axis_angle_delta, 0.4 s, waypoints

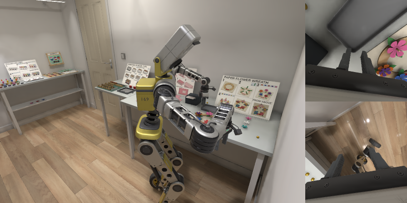R 351 -225 92, 0 0 -100, -71 -70 0, 66. L 359 365 58, 0 0 -100, 5 -100 0, 27. Base. Camera 96 -962 672, -12 91 -40, 99 12 -4

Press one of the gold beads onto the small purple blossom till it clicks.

right position: 0.0 0.0 0.0
left position: 6.4 14.4 -1.0; rotation: 0.92 -0.38 -0.05 0.3
base: 0.0 0.0 0.0
